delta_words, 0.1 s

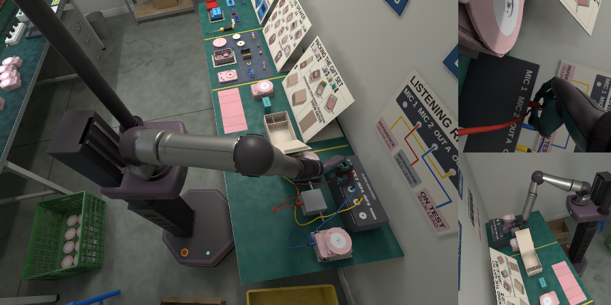R 365 858 350, 77 39 -50, 58 -11 81, 1, tips 16 34 106, 19 56 107, 7 45 63, -10 43 57, -22 42 51. Base. Camera 997, -10 87 49, 99 11 0

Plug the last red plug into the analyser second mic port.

R right 1 up 3 tipaway 0 close 1t504522487i504480486m500500500r500500500l500500500 B500500500
